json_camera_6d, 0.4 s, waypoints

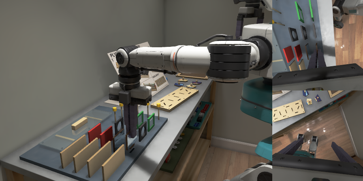R 557 -243 1204, 2 94 34, 88 -18 45, 128. L -16 142 802, 2 94 34, 90 13 -42, 5. Base. Camera 483, -2 -94 -34
{"right": {"position": [0.557, -0.243, 1.204], "rotation": [-0.481, -0.284, 0.830, 0.877, -0.179, 0.447], "gripper": 0.128}, "left": {"position": [-0.016, 0.142, 0.802], "rotation": [0.440, -0.312, 0.842, 0.898, 0.127, -0.422], "gripper": 0.005}, "base": [0.000, 0.000, 0.000]}

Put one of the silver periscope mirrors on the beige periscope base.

{"right": {"position": [0.557, -0.243, 1.204], "rotation": [-0.481, -0.284, 0.830, 0.877, -0.179, 0.447], "gripper": 0.128}, "left": {"position": [-0.020, 0.067, 0.797], "rotation": [0.417, -0.315, 0.853, 0.909, 0.123, -0.399], "gripper": 0.000}, "base": [0.000, 0.000, 0.000]}
